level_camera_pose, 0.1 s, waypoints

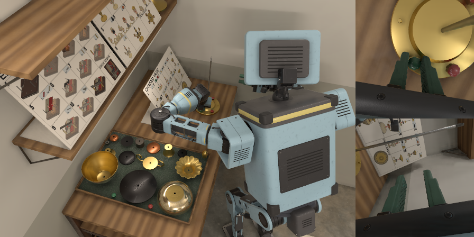R 340 1041 1242, -94 3 35, -3 -100 1, 29. L 126 1244 1210, 5 94 34, 99 -1 -13, 20. Base. Camera 1274, -1 74 67, 100 1 0
R585760561406503535497400501029 L531811552505594534599499487020 B500500500

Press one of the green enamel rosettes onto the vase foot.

R585760561406503535497400500029 L532810552505594534599499487000
